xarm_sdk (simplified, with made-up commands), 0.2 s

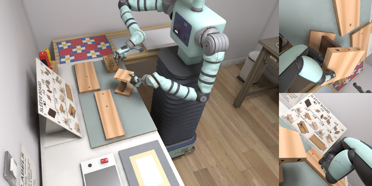R 435 -88 1033, 32 12 -94, 94 6 33, 0, tips 17 37 67, 15 40 104, 5 36 62. L 395 27 1000, 38 -92 8, -12 4 99, 12, tips 14 -27 104, 17 -51 106, 3 -51 105. Base. Camera 746 980 1867, -29 -65 -70, -93 36 5
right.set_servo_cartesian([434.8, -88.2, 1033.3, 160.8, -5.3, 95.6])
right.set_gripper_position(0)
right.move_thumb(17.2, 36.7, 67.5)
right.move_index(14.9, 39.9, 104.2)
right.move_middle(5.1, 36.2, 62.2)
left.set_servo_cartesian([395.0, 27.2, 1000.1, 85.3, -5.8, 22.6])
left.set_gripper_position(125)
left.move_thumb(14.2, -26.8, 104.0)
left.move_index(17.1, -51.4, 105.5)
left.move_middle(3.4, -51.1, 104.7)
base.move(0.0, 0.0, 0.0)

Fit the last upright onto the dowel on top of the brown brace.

right.set_servo_cartesian([435.3, -87.8, 1033.0, 160.8, -5.3, 95.6])
right.move_thumb(17.2, 36.8, 67.2)
right.move_index(14.7, 40.1, 104.6)
right.move_middle(5.0, 36.7, 62.5)
left.set_servo_cartesian([395.9, 27.6, 997.2, 85.3, -5.8, 22.6])
left.set_gripper_position(5)
left.move_thumb(16.7, -55.3, 90.5)
left.move_index(16.5, -28.9, 95.2)
left.move_middle(3.7, -43.0, 101.5)
base.move(0.1, 0.0, 0.0)
